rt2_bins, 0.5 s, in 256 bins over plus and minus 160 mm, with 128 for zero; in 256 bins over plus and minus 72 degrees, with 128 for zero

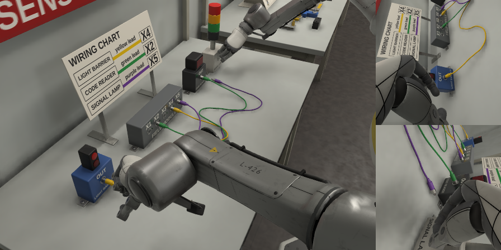R 687 -462 52, 55 -6 -83, 10 99 0, 0, tips 19 47 122, 19 58 123, 7 47 74, -11 45 65. L 618 464 192, 45 21 -87, -42 91 0, 12, tips 16 -31 122, 18 -71 124, 7 -47 80, -11 -44 71. Camera 336 808 731, 30 -72 -62, -93 -38 0

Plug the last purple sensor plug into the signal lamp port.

0 113 174 128 128 127 123 226 126 113 130 126 140 130 128 128 131 128 128 132 128 128 128 128 128 128 226 128 128 128 128 128 128 128 128 128 128 128 128
